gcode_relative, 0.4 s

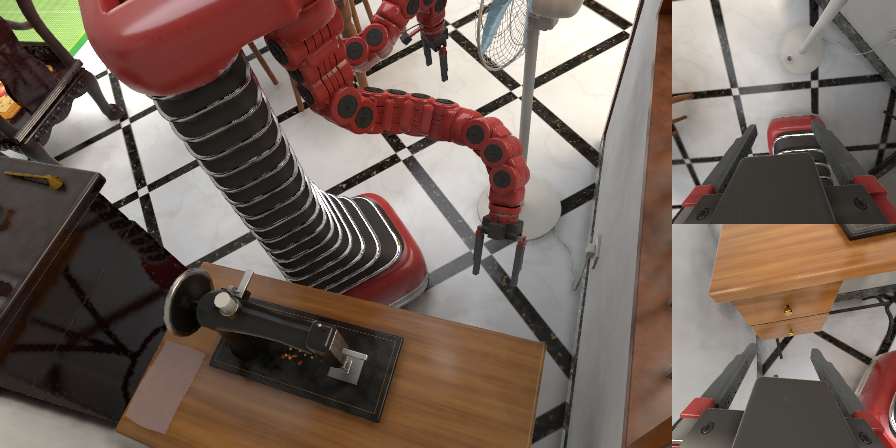R 263 -583 733, -47 -47 -74, -55 82 -17, 80. L 499 62 774, 0 0 -100, 0 -100 0, 80. Camera -41 -1014 1811, 3 58 -81, 88 -40 -26

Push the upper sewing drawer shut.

M2
